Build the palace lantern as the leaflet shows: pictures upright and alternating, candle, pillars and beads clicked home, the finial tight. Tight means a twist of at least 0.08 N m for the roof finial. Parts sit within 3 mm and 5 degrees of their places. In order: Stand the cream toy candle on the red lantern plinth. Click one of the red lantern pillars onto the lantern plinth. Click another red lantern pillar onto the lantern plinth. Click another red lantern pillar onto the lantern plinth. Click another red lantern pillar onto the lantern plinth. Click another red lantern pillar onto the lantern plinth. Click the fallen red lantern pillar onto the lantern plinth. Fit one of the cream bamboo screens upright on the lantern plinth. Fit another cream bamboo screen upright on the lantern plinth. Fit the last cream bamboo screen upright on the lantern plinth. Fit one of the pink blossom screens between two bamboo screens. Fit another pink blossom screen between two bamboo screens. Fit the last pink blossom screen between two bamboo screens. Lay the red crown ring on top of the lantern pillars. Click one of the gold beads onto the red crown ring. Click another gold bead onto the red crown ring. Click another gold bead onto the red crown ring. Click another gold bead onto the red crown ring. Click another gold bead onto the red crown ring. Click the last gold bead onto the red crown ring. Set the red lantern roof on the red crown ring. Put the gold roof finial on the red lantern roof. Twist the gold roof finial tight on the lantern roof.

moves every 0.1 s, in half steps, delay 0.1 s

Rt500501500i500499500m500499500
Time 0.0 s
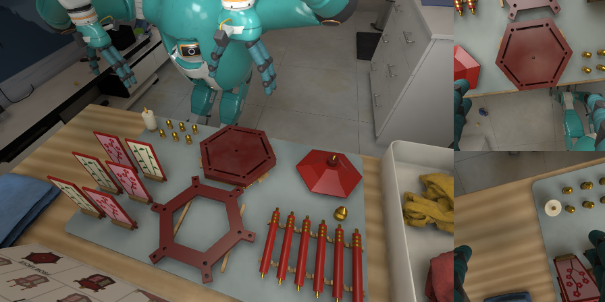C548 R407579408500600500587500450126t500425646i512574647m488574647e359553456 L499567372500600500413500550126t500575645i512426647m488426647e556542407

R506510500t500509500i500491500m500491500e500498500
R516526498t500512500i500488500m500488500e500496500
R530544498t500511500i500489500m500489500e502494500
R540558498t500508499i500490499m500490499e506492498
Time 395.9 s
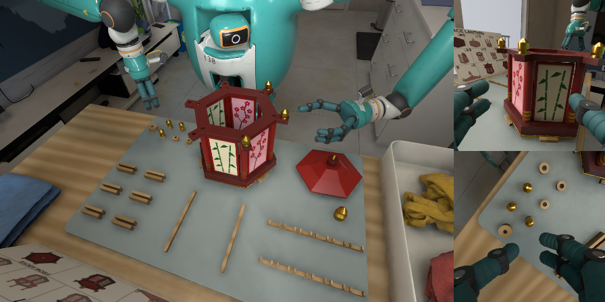C548 R433601397500600499544500410022t500480646i512519647m488519647e370526435 L545598368402500481481500598089t500554645i512447646m488447647e619525389

R500582500
R500570500500500500500
R500558500
R500542500e506520492
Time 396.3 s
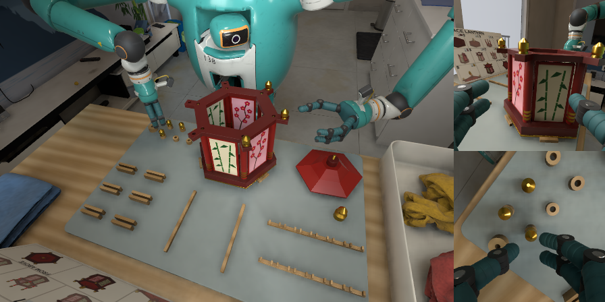C548 R433616397500600500544500410022t500480646i512519647m488519647e370534433 L545598368402500481481500598089t500554645i512447646m488447647e619525389

R500526500
R500512498
R500506500
hold
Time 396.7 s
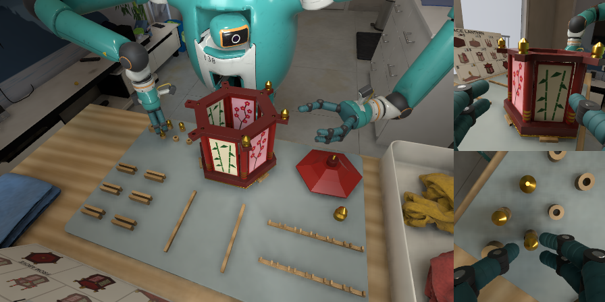C548 R433621397500600500543500410022t500480646i512519647m488519647e371537431 L545598368402500481481500598089t500554645i512447646m488447647e619525389

hold
R500504500
R500508500
R500512500
R500514498
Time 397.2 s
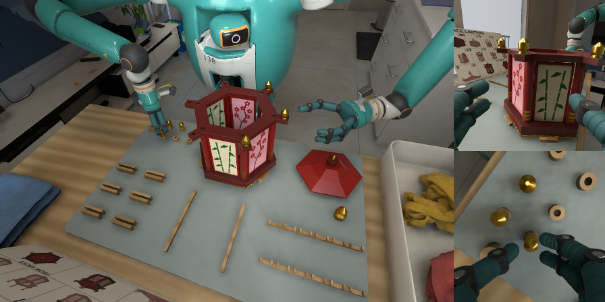C548 R433622397500600500544500410022t500480646i512519647m488519647e371538431 L545598368402500481481500598089t500554645i512447646m488447647e619525389

R498514500
R498512500
R500508500
R502506498
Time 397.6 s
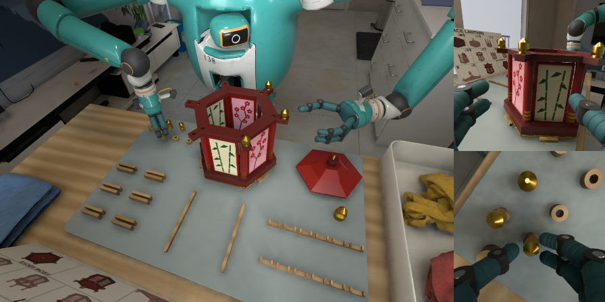C548 R432625397500600500543500410022t500480646i512519647m488519647e371540431 L545598368402500481481500598089t500554645i512447646m488447647e619525389

hold
R500502500
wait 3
Rt500505500i500495500m500494500
hold
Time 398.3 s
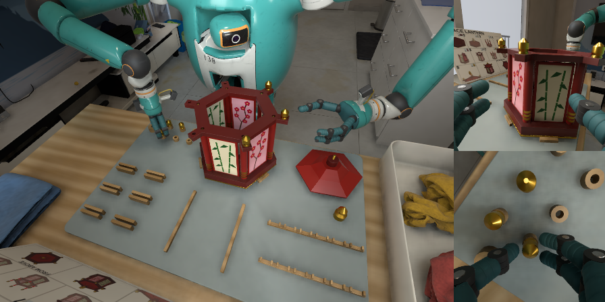C548 R432625397500600500543500410022t500480646i512519647m488519647e371540431 L545598368402500481481500598089t500554645i512447646m488447647e619525389

Rt500505500i500495500m500494500
Rt500505500i500495500m500494500
Rt500505500i500495500m500494500
Rt500501500i500499500m500498500
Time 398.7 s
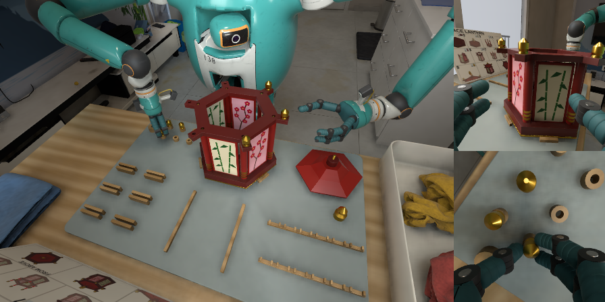C548 R432625397500600500543500410010t500486646i512513647m488512648e371540431 L545598368402500481481500598089t500554645i512447646m488447647e619525389

Rt500507497i500495498m500494497
Rt500514494i500490496m500490495
Rt500518491i500487494m500487493
Rm500488494
Rt500517492i500486494m500487495
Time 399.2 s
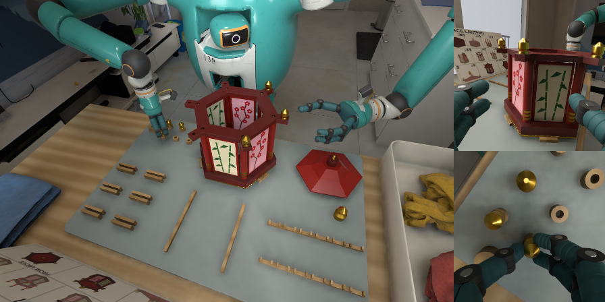C548 R432625397500600500543500410007t500488645i512512646m488511646e371540431 L545598368402500481481500598089t500554645i512447646m488447647e619525389

hold
hold
hold
R500498500
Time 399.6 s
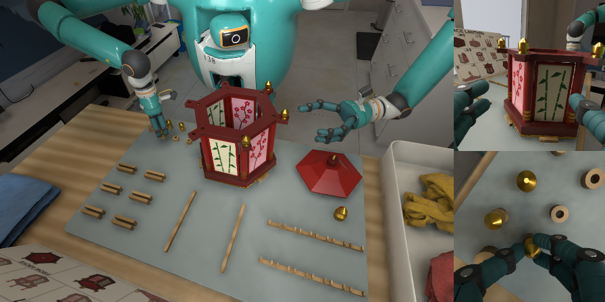C548 R432625397500600500543500410006t500488645i512512646m488511647e371540431 L545598368402500481481500598089t500554645i512447646m488447647e619525389

R500494500
R500486500
R500474500
R500462500
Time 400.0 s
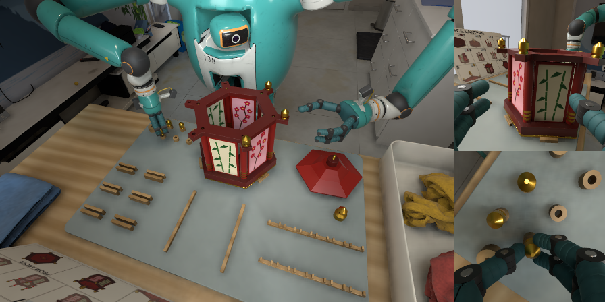C548 R432623397500600500544500410006t500488645i512512646m488511647e371540431 L545598368402500481481500598089t500554645i512447646m488447647e619525389

R500440500
R498418500
R500404500
R500400500e498436516
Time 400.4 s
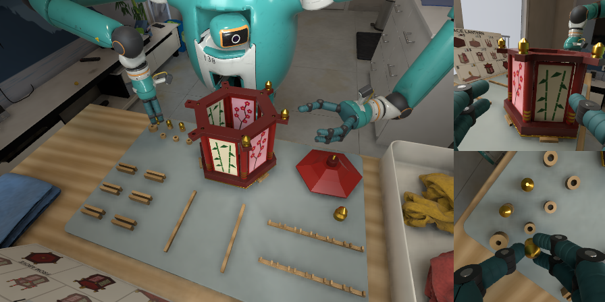C548 R432609397500600499543499410006t500488645i512512646m488511647e370532433 L545598368402500481481500598089t500554645i512447646m488447647e619525389

R500398500500500498500
R502400498
R506404494500498498500
R512414486
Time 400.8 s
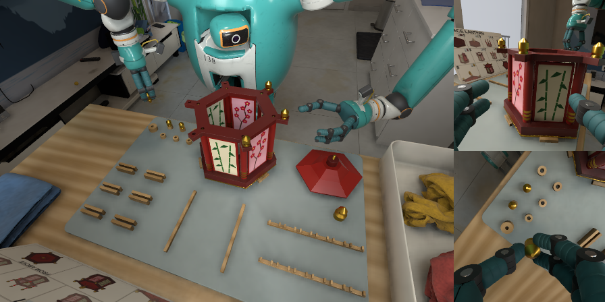C548 R433587397501600499544498410006t500488645i512512646m488511647e370520437 L545598368402500481481500598089t500554645i512447646m488447647e619525389

R528432466498500498500
R545450446
R557470431e551484427
R563486423
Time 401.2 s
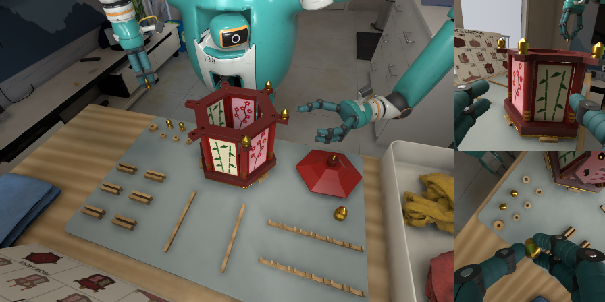C548 R440573388502600498544497410006t500488645i512512646m488511647e374514432 L545598368402500481481500598089t500554645i512447646m488447647e619525389

R565496421
R565500423498500498500
R567500423
R565502423
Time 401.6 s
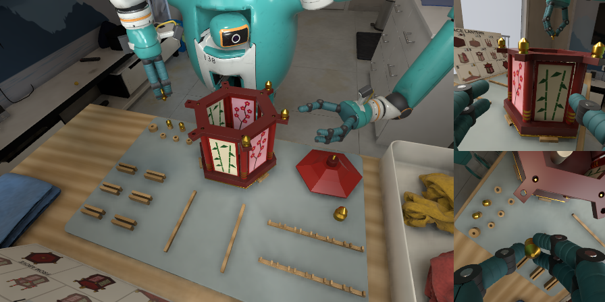C548 R456572369503600498544497410006t500488645i512512646m488511647e392514412 L545598368402500481481500598089t500554645i512447646m488447647e619525389

R565502423e577502445
R563500425
R551506439
R538512456
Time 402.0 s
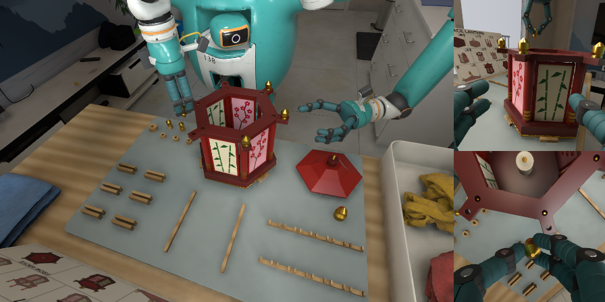C548 R468572355503600498544497410006t500488645i512512646m488511647e405514403 L545598368402500481481500598089t500554645i512447646m488447647e619525389

R520520476
R506524492
R498524498
R498518500
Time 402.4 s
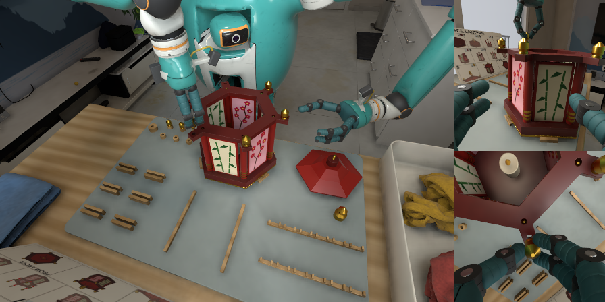C548 R472577351503600497544497410006t500488645i512512646m488511647e412517399 L545598368402500481481500598089t500554645i512447646m488447647e619525389

R500514500
R500508500
hold
hold
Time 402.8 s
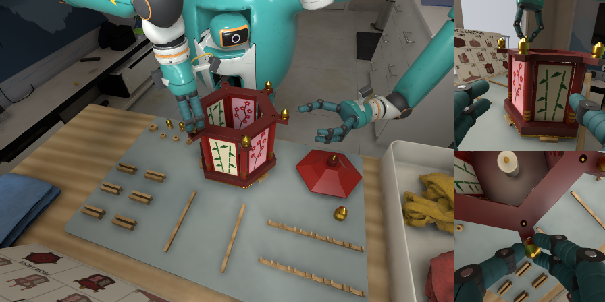C548 R471579351503600497544496410006t500488645i512512646m488510647e411519399 L545598368402500481481500598089t500554645i512447646m488447647e619525389

hold
hold
Rt500516493m500486494
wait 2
R498500500
R498502502
R498502502500502498500
R498502502
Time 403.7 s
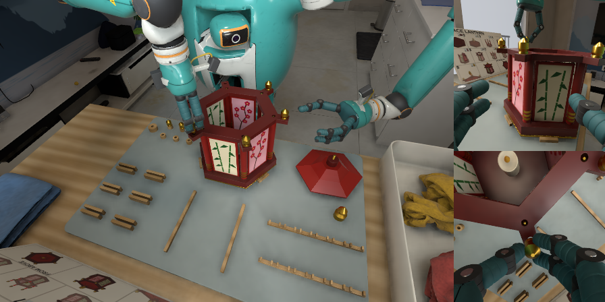C548 R471580351503600497544496410006t500488645i512512646m488510647e411519399 L545598368402500481481500598089t500554645i512447646m488447647e619525389

hold
R500502500
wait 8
R500502498
hold
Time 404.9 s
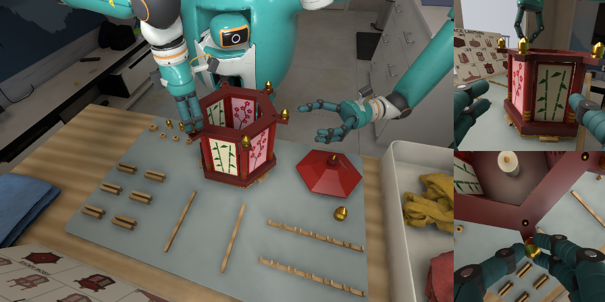C548 R471580351504600497543496410006t500488645i512512646m488510647e410520399 L545598368402500481481500598089t500554645i512447646m488447647e619525389

R502504500
R502504500
R500506500
R498506500
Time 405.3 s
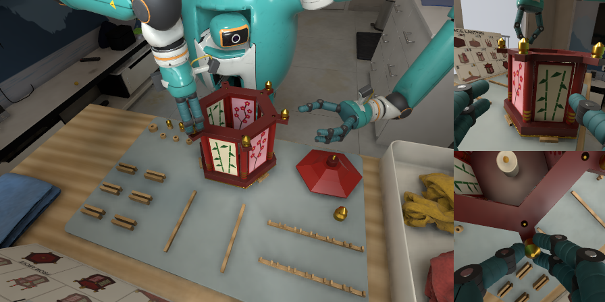C548 R471581351504600497543496410006t500488645i512512646m488510647e410520399 L545598368402500481481500598089t500554645i512447646m488447647e619525389

R500508500
R500506500
R500506502
hold
